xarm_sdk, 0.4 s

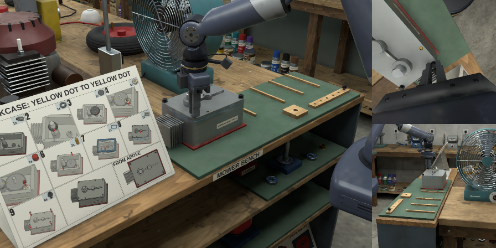R 548 187 128, 0 0 -100, -82 58 0, 12. Base. Camera -48 1046 653, 52 -71 -48, -81 -59 0
arm.set_servo_cartesian([548.4, 186.6, 127.7, 179.8, -0.1, -125.3])
arm.set_gripper_position(94)
base.move(0.0, 0.0, 0.0)

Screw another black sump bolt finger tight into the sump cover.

arm.set_servo_cartesian([548.5, 186.6, 128.0, 179.8, -0.2, -125.3])
arm.set_gripper_position(210)
base.move(0.0, 0.1, 0.0)
